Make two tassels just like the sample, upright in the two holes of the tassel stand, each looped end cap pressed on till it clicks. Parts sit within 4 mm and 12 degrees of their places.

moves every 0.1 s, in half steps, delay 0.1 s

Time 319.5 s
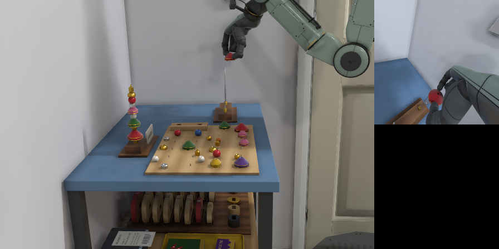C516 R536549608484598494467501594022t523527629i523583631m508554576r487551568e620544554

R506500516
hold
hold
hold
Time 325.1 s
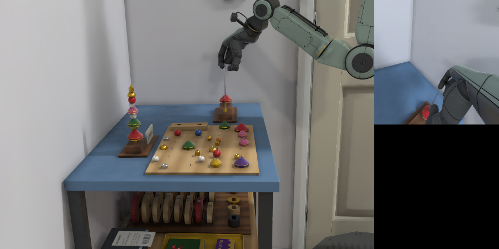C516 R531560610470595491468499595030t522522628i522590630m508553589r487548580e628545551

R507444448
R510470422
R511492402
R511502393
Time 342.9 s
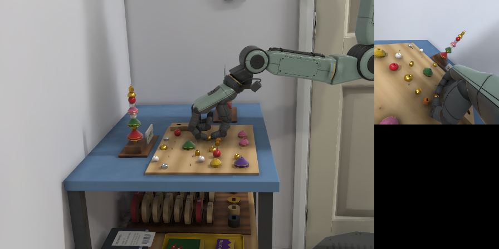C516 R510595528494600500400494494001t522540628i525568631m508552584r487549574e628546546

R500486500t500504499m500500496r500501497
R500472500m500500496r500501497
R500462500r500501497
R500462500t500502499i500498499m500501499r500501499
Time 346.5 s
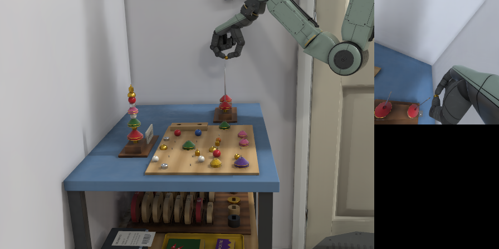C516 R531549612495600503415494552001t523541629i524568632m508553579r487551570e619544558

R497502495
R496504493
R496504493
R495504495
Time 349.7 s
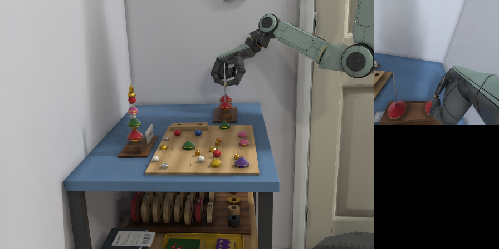C516 R529574610478594474415494552001t522541629i525568631m508552581r487550572e628545554

R500530500t501500500i500501500m500500501r500500501
R500514500t500499500m500500501r500500501
R500504500i500501500
Rt500498500i500502500
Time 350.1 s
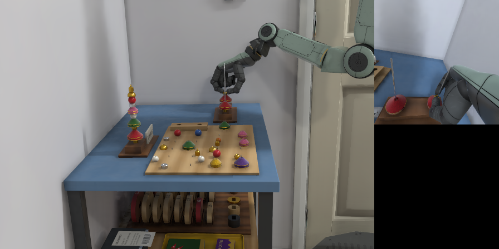C516 R529581610477594474415494552002t523540629i525569631m508552581r487550572e629545553

Rt500496500i499504500
Rt500493500i499508499m500500502r500499502
Rt500495500i499507499m500500505r500499504
Rt500498500m500500506r500499505
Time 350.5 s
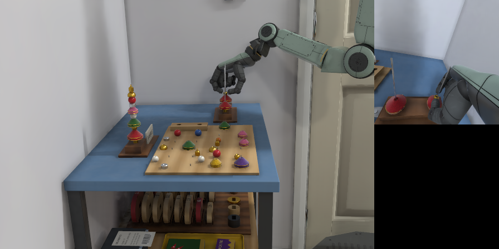C516 R529581610477594474415494552010t523535629i524575631m508552582r487550573e630545553

R500498500t500501500m500500505r500499505
R498482500m500500503
R498462500m500500502
R502438500r500500501
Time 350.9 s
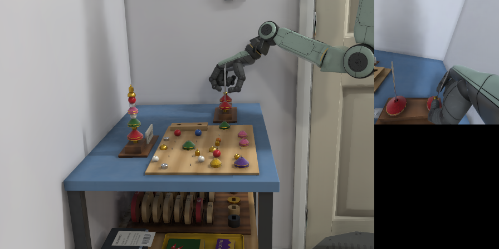C516 R529580610477594474415494552012t522534629i523578631m508552588r487548579e629545553

R504422501
R504414501
R501412496
R500414485
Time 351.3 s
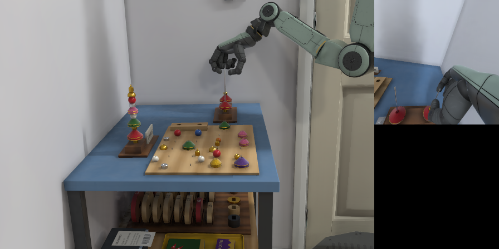C516 R530561610477594474415493552011t522535629i523578631m508552589r487548580e626545556

R497422470500502498500
R497450437503504497500t500501500i500499500
R499478407505504495500
R500498397506506493500
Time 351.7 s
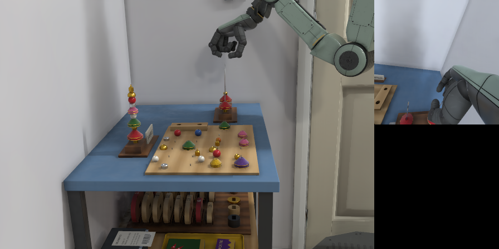C516 R529548600478595477416494554011t522535629i523578631m508552589r487548580e624545557

R499506401505506495500
R497512406505506495500
R496516410505504495500
R496520412503504497500
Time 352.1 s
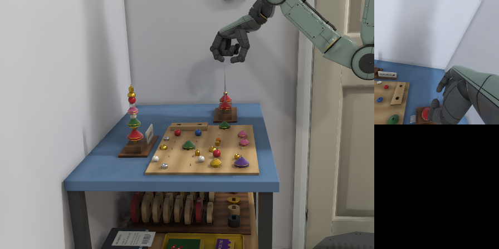C516 R529549578481597483419494558010t523536629i523577631m508552589r487548580e631546549

R497526415503504497500
R497530415505504495500
R495532416503506495500
R493530416503506497500
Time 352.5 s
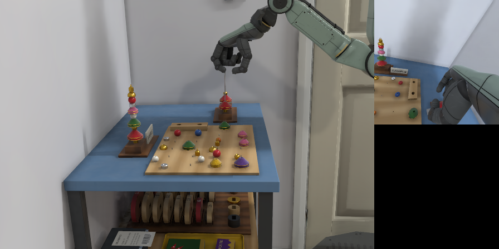C516 R529555559484598488421494561010t523536629i523577631m508552589r487548580e637546546

R495532414505504497500
R500536411505504495500
R501536407503506495500
R500534405503506495500
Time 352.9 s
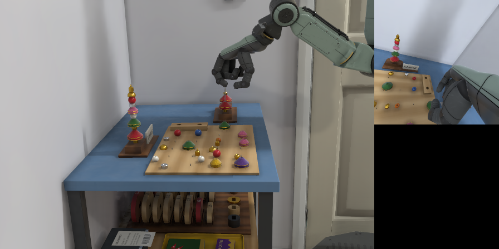C516 R528562543486599493423494564010t523536629i523577631m508552589r487548580e637546547

R500534403504504493500
R501536401504504493500
R501538401505506495500
R499540399505506495500
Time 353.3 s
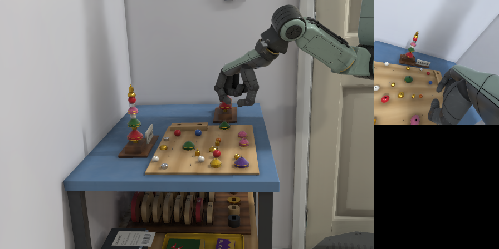C516 R529571519490599498427494568010t523536629i523577631m508552589r487548580e630546544

R497538398504506493500
R497536398504506493500
R496538410503504495500
R499544432503504495500
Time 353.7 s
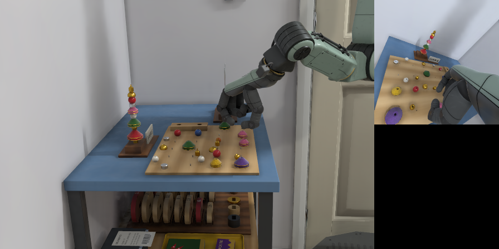C516 R529579497493600504430493571010t523536629i523577631m508552589r487548580e620544533

R501546457
R499542479
R500530494
R500514498
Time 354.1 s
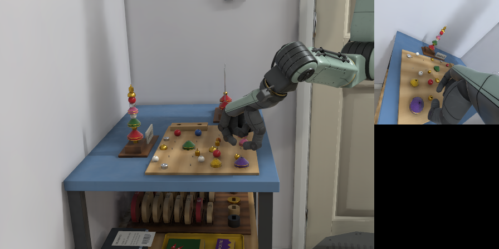C516 R529589489495600505431493572010t523536629i523577631m508552589r487548580e616542527

hold
hold
hold
R495506503
R490512506
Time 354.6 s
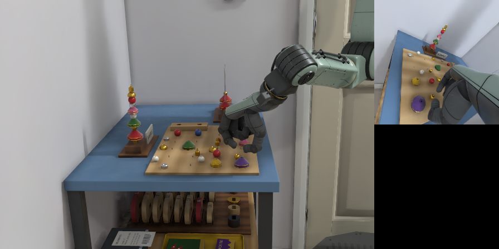C516 R529590488495600505431493572010t523536629i523577631m508552589r487548580e616542527

R490514506
R493514504
R496514501
R498512500
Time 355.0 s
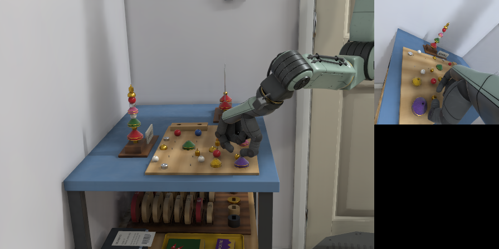C516 R527593489496600505431494572010t523536629i523577631m508552589r487548580e615542527

R500510500
R500508500
R500506500
hold
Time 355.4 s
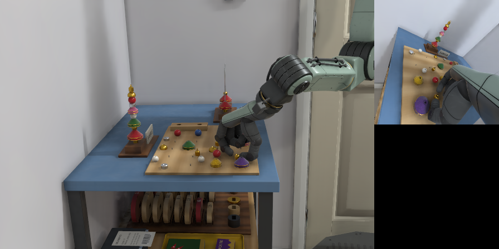C516 R527595489495600505431493572010t523536629i523577631m508552589r487548580e615542527

hold
Rt500501500i500498500
Rt500504500i501495500
hold
Ri501495500
Rt499502500i500495500
